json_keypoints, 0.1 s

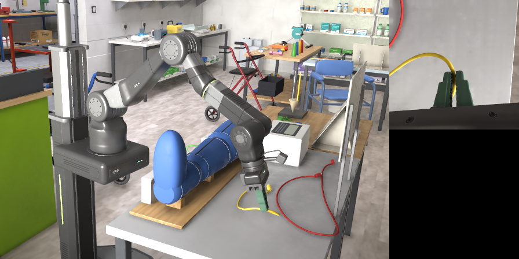R 778 -63 129, 29 9 -95, 28 -96 0, 5. Base. Camera 1260 -1122 737, -54 78 -31, 81 58 3
{"arm": {"points": [744.2, -73.2, 243.3, 774.9, -50.5, 128.8, 782.1, -74.8, 128.7]}, "base": [0.0, 0.0, 0.000]}

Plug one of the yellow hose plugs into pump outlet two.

{"arm": {"points": [762.7, -96.9, 203.4, 791.1, -78.0, 87.9, 796.8, -97.2, 87.9]}, "base": [0.2, 0.0, 0.000]}
